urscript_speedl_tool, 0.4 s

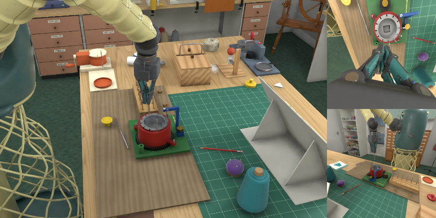R -53 649 977, -1 100 0, 98 1 -18, 2. Base. Camera 919, 0 58 81, 100 0 0

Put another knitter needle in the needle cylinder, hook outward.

speedl(in_tool([-0.016, 0.004, 0.047, -0.01, 0.00, 0.26]), a=5)
rq_move(255)
set_base([0.000, 0.000, 0.000])
